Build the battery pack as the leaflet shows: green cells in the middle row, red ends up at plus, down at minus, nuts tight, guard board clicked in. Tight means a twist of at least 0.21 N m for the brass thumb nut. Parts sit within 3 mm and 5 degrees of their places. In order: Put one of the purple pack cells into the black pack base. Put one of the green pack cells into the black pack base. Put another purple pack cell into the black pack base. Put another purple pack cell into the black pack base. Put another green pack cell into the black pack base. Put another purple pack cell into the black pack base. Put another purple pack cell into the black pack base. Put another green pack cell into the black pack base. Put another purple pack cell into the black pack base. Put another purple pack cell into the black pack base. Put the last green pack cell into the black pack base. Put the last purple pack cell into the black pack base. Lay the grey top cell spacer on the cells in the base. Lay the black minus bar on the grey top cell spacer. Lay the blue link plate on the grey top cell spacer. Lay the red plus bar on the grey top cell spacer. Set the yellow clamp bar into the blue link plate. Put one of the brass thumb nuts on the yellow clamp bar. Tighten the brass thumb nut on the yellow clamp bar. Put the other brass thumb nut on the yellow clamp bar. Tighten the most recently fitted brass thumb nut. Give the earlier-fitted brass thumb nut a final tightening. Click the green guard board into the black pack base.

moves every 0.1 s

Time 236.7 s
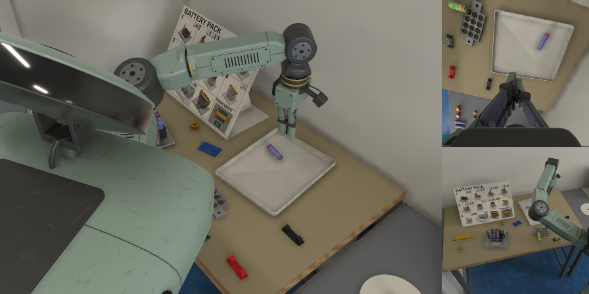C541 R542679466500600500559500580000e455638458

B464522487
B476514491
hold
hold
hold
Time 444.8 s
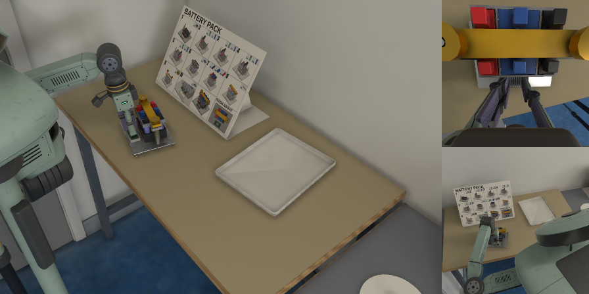C541 R430720522510600499540495408023e341679494

R501502500500500510500e515476513
R501503500500500506500e507482507
R501504500e502487502
R500505500501500501500
R500504500
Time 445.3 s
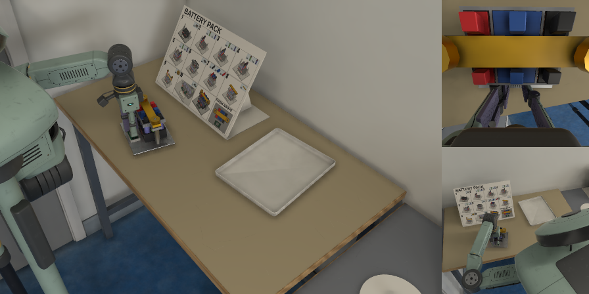C541 R431721522500600500541500409023e345671497

R500504500
hold
hold
R500500500
R500498500
hold
R500497500
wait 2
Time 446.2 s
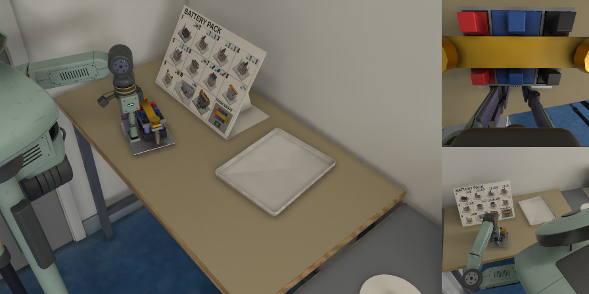C541 R431721522500600500541500409023e345671497

R500500500
R500503500
hold
hold
R500502500
R500501500500500500514
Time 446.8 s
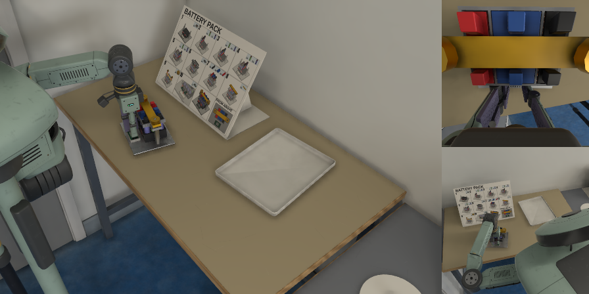C541 R431721522500600500541500409023e345671497

R500501500500500500510
hold
hold
R500499500
R500496500
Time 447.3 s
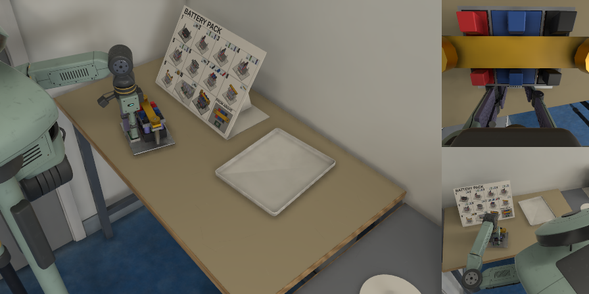C541 R431721522500600500541500409033e345671497

R499492499
R496481498
R492470497500500500517
R484463494
R477461492
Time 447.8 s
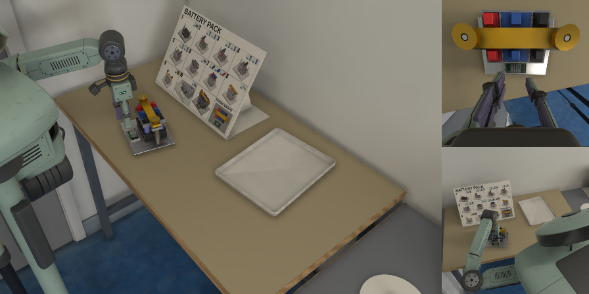C541 R426707520500600500541500409044e342665495

R479462493
R488467495
R495477498
R499488500
R500496500
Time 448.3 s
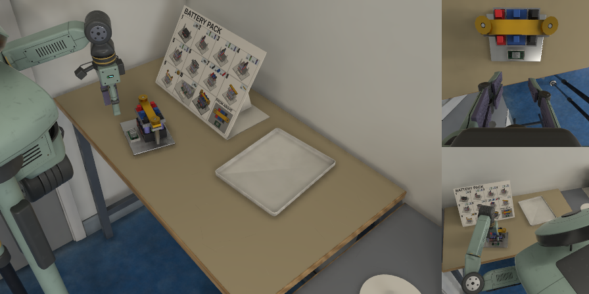C541 R422694518501600500541500409050e339658491

R500499500
hold
hold
hold
R500500500
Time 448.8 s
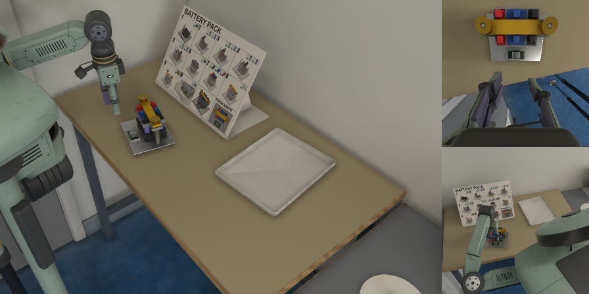C541 R422694518500600500541500409050e339658491

hold
hold
hold
hold
hold
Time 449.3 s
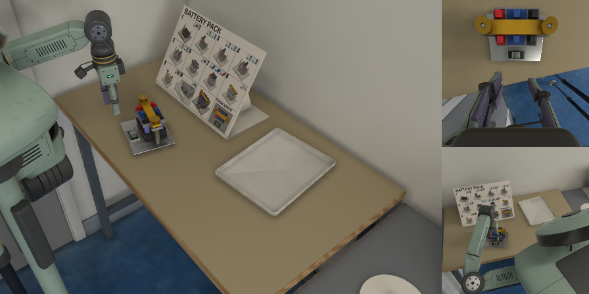C541 R422694518500600500541500409050e339658491

done
